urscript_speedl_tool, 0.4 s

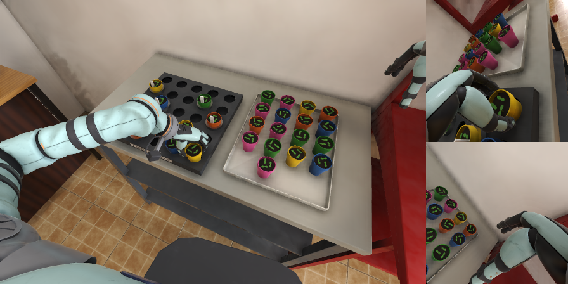R 358 262 317, 0 100 0, 26 0 97, 81, tips 13 -10 103, 18 89 104, 3 89 105. L -67 489 318, 0 100 0, -94 0 -34, 44, tips 13 -11 104, 18 -67 105, 3 -67 105. Base. Head 15 50. Camera 550, -2 81 58, 100 2 0

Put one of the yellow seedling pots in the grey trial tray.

speedl(in_tool([0.000, 0.000, 0.000, 0.00, 0.00, 0.00]), a=5) # right
rq_move(0) # right
set_thumb([0.000, 0.000, 0.000]) # right
set_index([0.000, 0.000, 0.000]) # right
set_middle([0.000, 0.000, 0.000]) # right
speedl(in_tool([0.001, -0.003, 0.004, 0.00, 0.00, 0.00]), a=5) # left
rq_move(164) # left
set_thumb([0.000, 0.000, 0.000]) # left
set_index([0.000, 0.000, 0.000]) # left
set_middle([0.000, 0.000, 0.000]) # left
set_base([0.000, 0.000, 0.000])
set_head([0.00, 0.00])
